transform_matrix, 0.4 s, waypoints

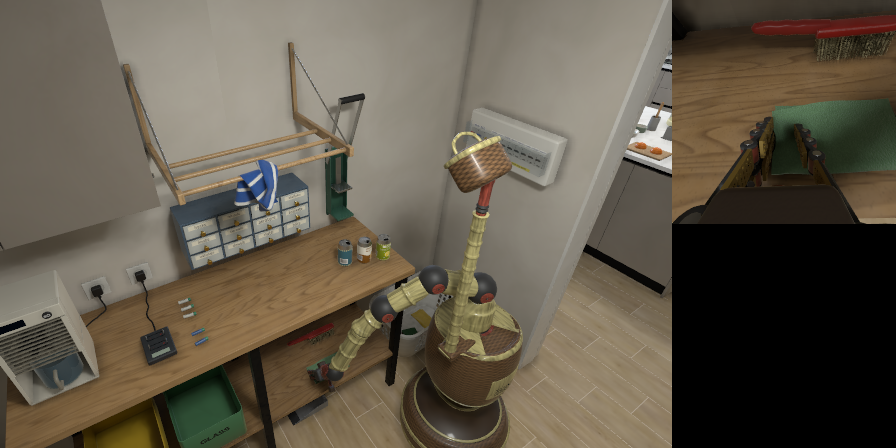R 444 570 329, 64 3 -76, 0 -100 -5, 31. Camera -698 1149 2130, 70 -43 -57, -53 -85 0
matrix: 0.765 -0.004 0.643 0.444 -0.033 -0.999 0.033 0.570 0.643 -0.047 -0.765 0.329; gripper: 0.031

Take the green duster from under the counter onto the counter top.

matrix: 0.766 -0.008 0.643 0.444 -0.025 -1.000 0.017 0.566 0.642 -0.029 -0.766 0.326; gripper: 0.007
